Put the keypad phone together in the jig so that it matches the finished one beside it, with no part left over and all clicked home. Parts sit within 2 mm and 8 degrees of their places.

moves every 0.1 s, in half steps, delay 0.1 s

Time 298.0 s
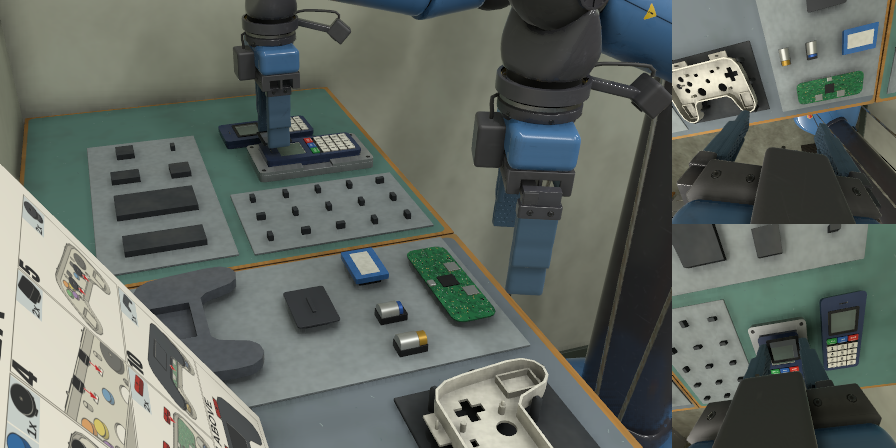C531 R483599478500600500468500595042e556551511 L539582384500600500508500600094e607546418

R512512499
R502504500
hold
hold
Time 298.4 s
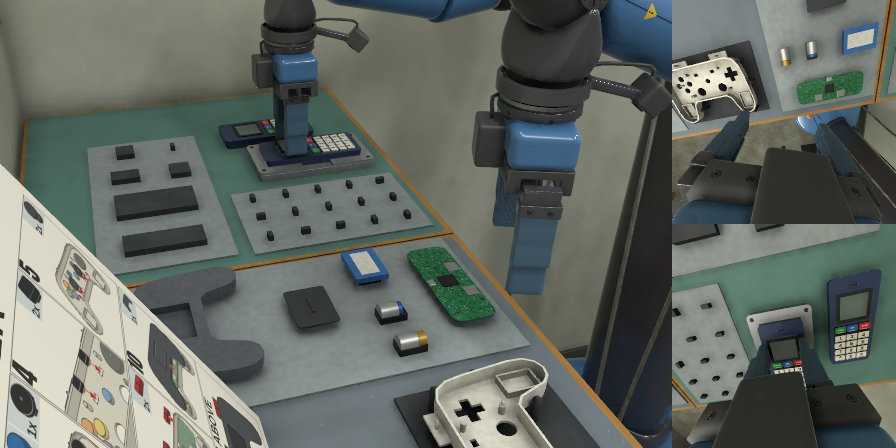C531 R485601478500600500469500595042e558551511 L539582384500600500508500600094e607546419

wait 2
R500500500
R500502500
hold
R500502500
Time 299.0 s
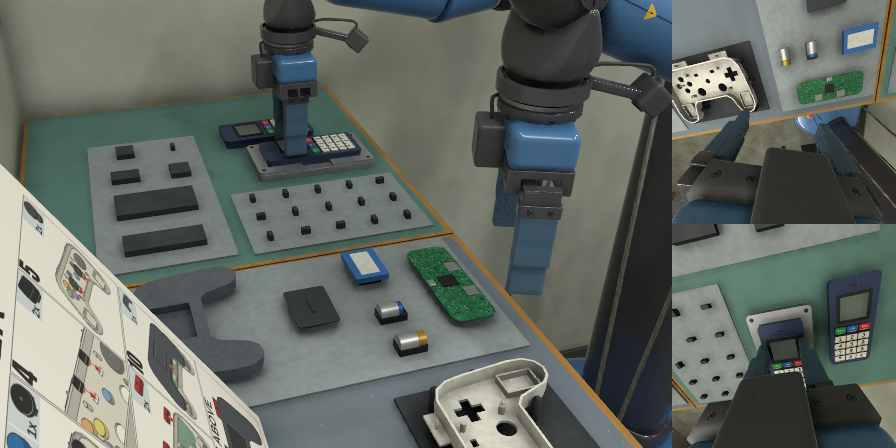C531 R485601478500600500469500595042e558551511 L539582384500600500508500600094e607546419

hold
R500502500
hold
hold
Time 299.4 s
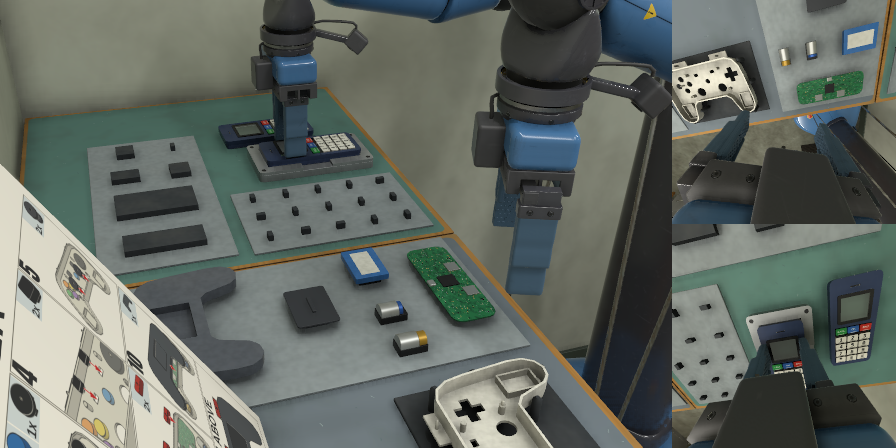C531 R485602478500600500469500595042e558551511 L539582384500600500508500600094e608546418

R500502500
hold
hold
hold
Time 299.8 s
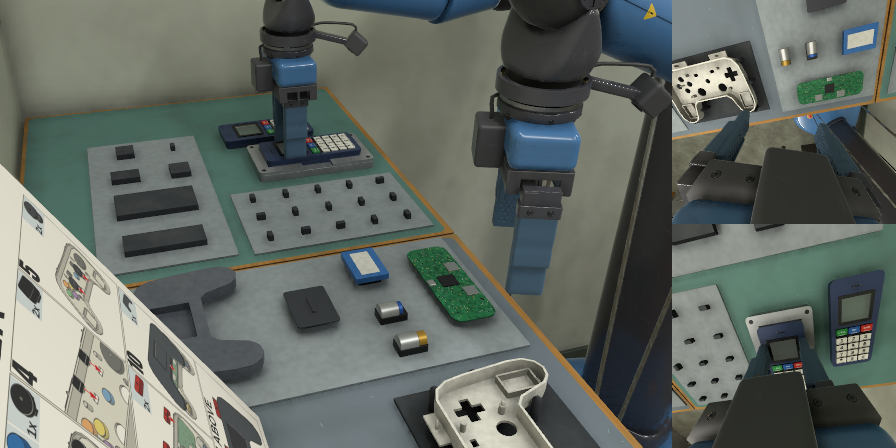C531 R485602479500600500469500595042e558551511 L539582384500600500508500600094e607546419

hold
hold
hold
hold
hold
R500500502500500500505
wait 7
R500496500
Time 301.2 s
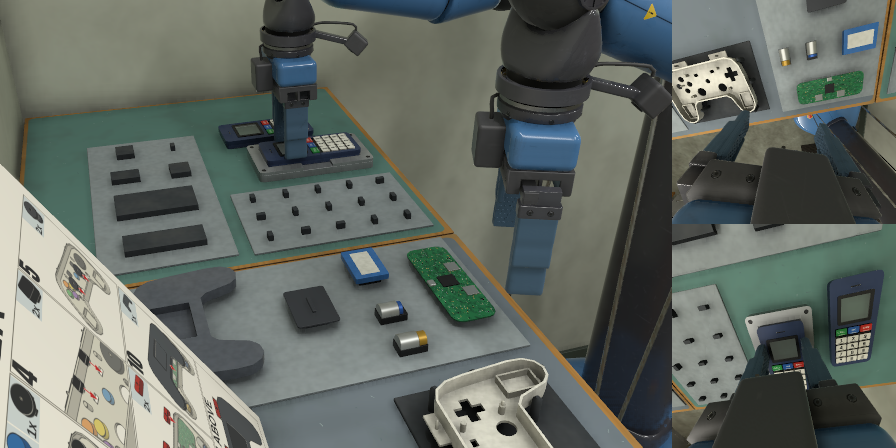C531 R485602479500600500469500595047e558551511 L539582384500600500508500600094e608546418

R500494500
R500494500
R500494500
hold
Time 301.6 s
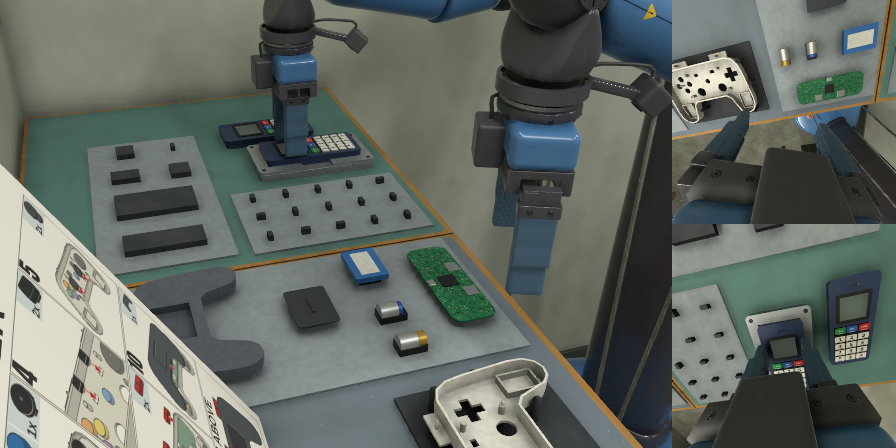C531 R485601479500600500469500595047e558551511 L539582384500600500508500600094e607546419

hold
R500498500500500500483
hold
hold
hold
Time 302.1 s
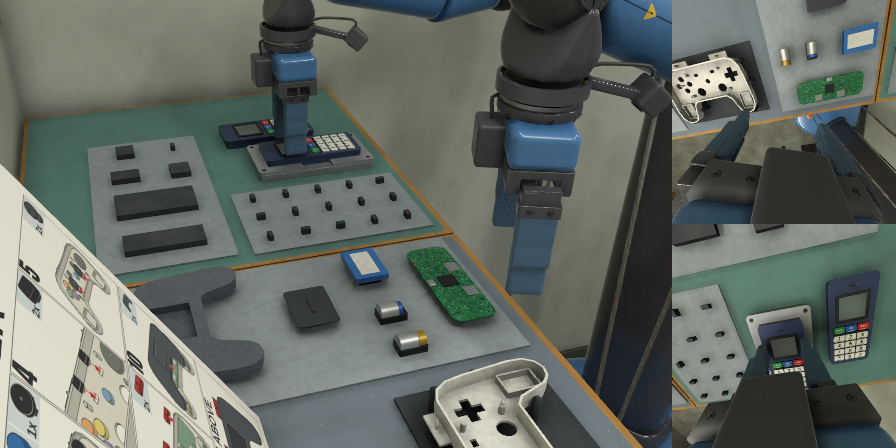C531 R485600479500600500469500595032e558551511 L539582384500600500508500600094e607546419

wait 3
R500502502
R500504502
R500504500
R500502500
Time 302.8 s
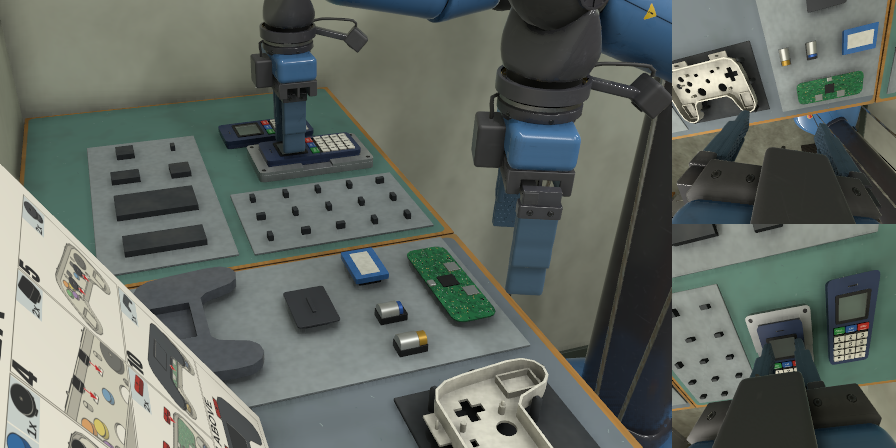C531 R485601479500600500469500595030e558551511 L539582384500600500508500600094e608546418

R500502500
R500504500
hold
R500504500
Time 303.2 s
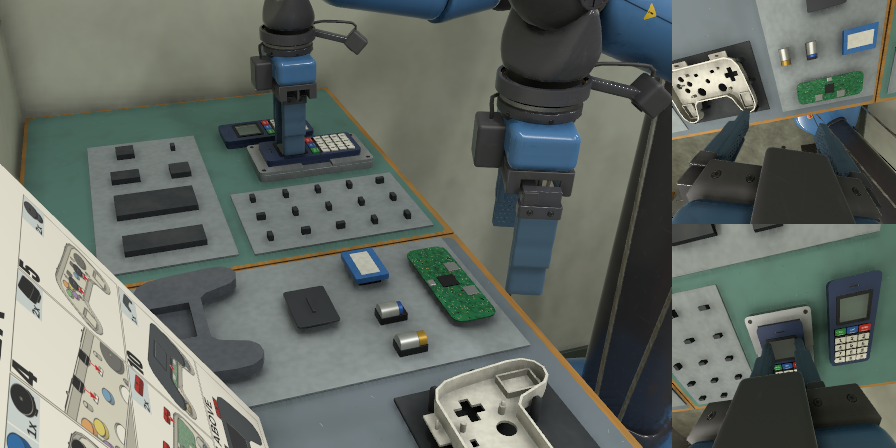C531 R485601479500600500469500595030e558551511 L539582384500600500508500600094e607546419

R502506500
hold
R502508500
R502510500
hold
R502512500
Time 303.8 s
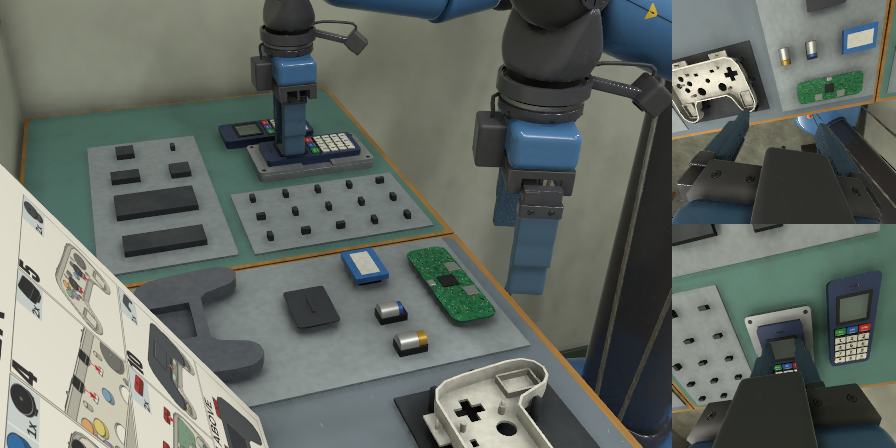C531 R485602479500600500469500595030e558551511 L540582384500600500508500600094e607546419

R502514500
R500500500
hold
hold
hold
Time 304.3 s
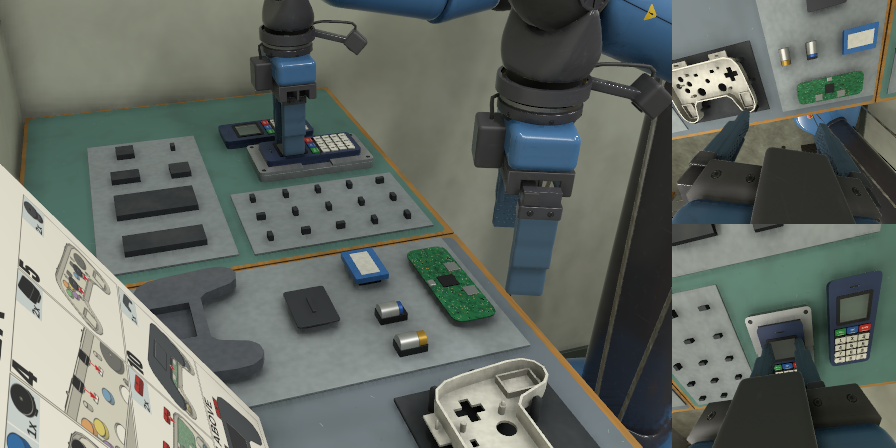C531 R485601479500600500469500595030e558551511 L539582384500600500508500600094e608546418

hold
hold
R502488500
R500472500500500500512
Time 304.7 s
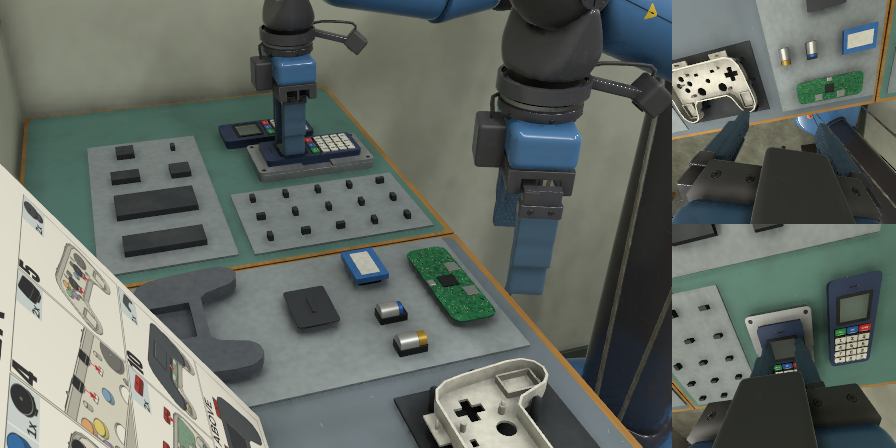C531 R485600479500600500469500595030e558551511 L539582384500600500508500600094e608546418

R496458501
R490448502500500500529
R476448503
R464454506500500500537
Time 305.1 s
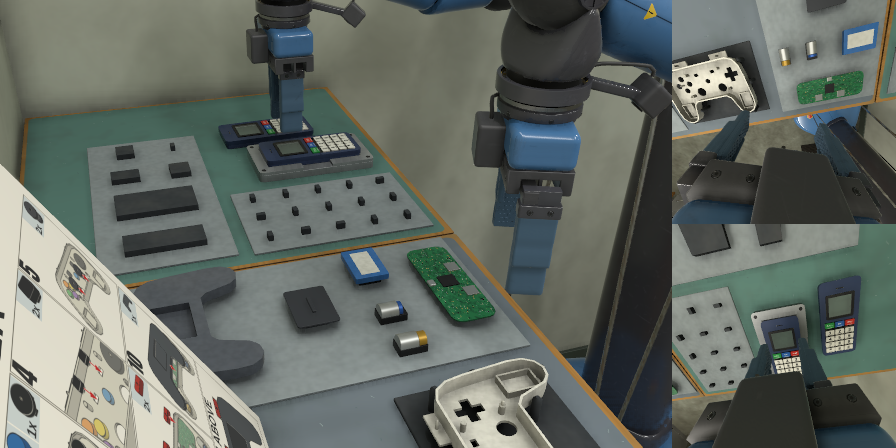C531 R482590479500600500469500595054e554550510 L540582384500600500508500600094e607546418

R457458507
R453462508500500500525
R461470507
R479484505
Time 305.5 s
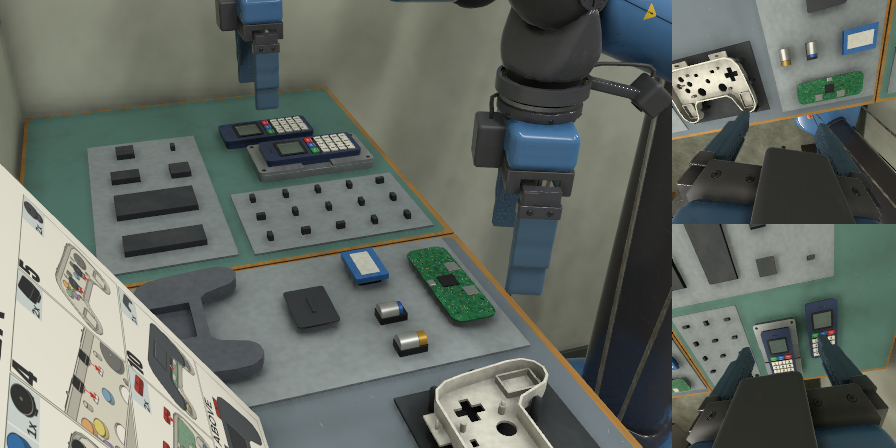C531 R473582481500600500469500595094e544548507 L539582384500600500508500600094e608546418

hold
hold
hold
hold
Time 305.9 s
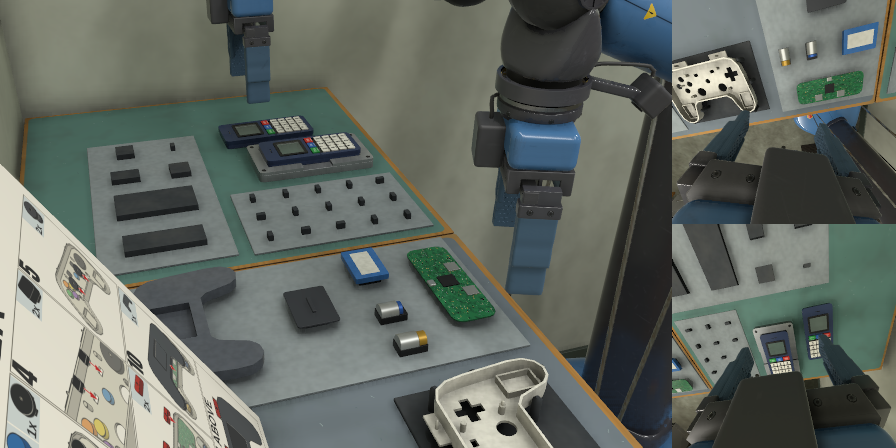C531 R472581481500600500469500595094e544548507 L539582384500600500508500600094e607546419

hold
R500490500e500490500 L500490500e500490500
R500472500e500474500 L500474500e500474500
R500458500e500462500 L500458500e500462500
R502452502e498458498 L502452500e498458498
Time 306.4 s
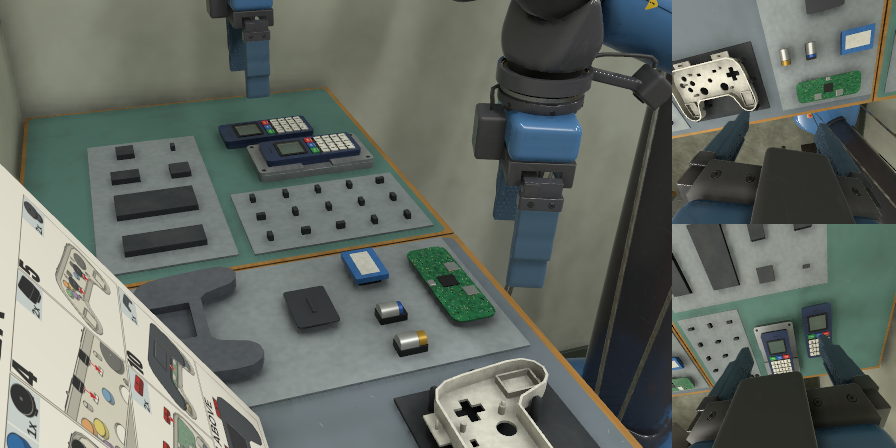C531 R472577481500600500469500595094e543543507 L539578384500600500508500600094e607541418

R502452502e498458498 L502450500e498458498
R500458500e500460500 L500456500e500460500
R500470500e502462502 L500472502e502462502
L500488502
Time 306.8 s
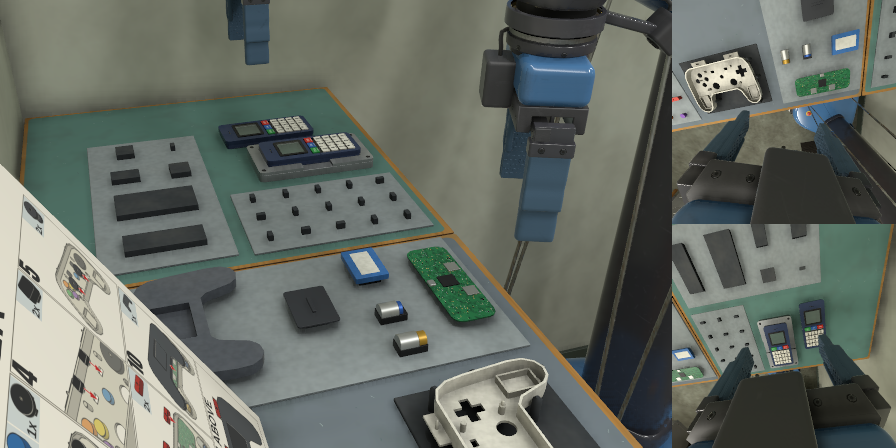C531 R472567481500600500469500595094e543534507 L539568384500600500508500600094e607532418

R500498500 L500498500
hold
hold
hold
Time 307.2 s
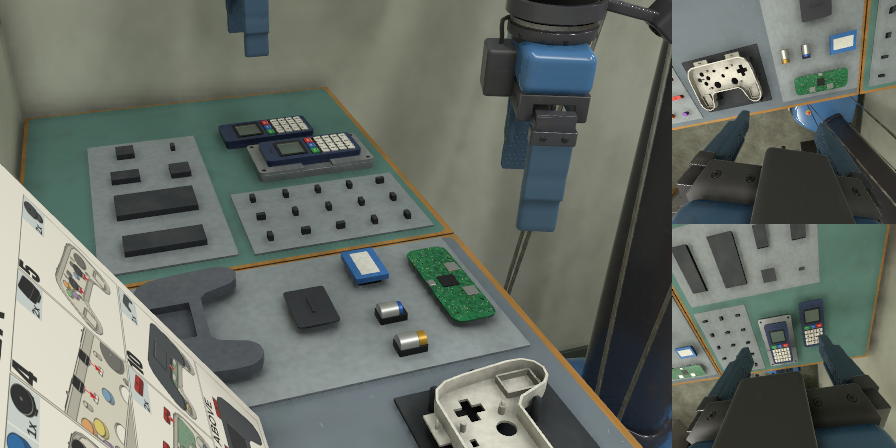C531 R472566481500600500469500595094e544534507 L539567384500600500508500600094e607531418

hold
hold
hold
hold
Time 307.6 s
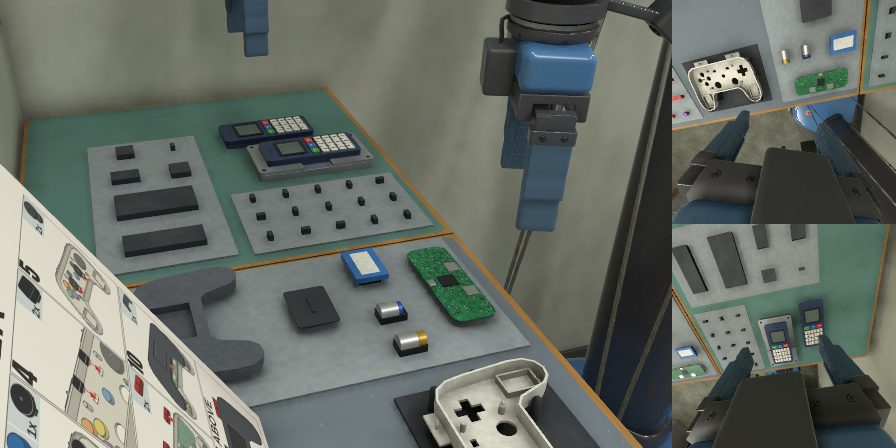C531 R472566481500600500469500595094e544534507 L539567384500600500508500600094e607531418

hold
hold
hold
hold
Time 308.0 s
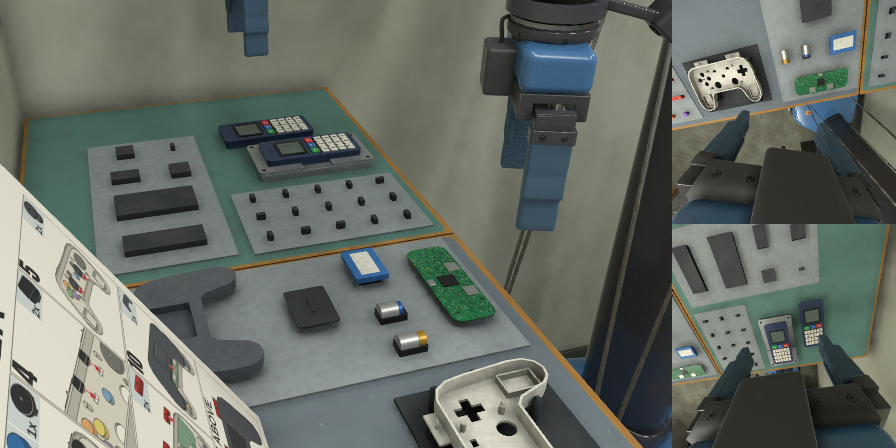C531 R472566481500600500469500595094e544534507 L539567384500600500508500600094e607531418

done
